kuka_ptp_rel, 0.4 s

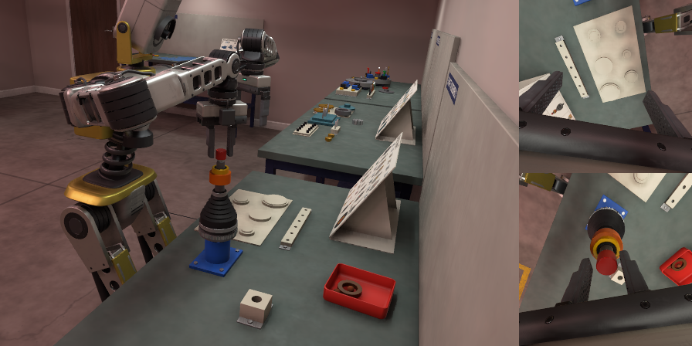R joints 104 37 -82 117 -73 99 -52, 348 -107 309, 0 0 -100, 71 70 0, 38. L joints 113 37 -84 115 -65 100 -39, 338 109 352, 0 0 -100, -86 50 0, 110. Torso joints 412. Base. Camera 745 -1009 632, -29 89 -35, 94 33 7

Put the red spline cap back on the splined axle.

R: PTP_REL {A1 3.01, A2 0.10, A3 2.71, A4 -2.26, A5 4.01, A6 3.48, A7 -0.86}
R: GRIP(79.7)
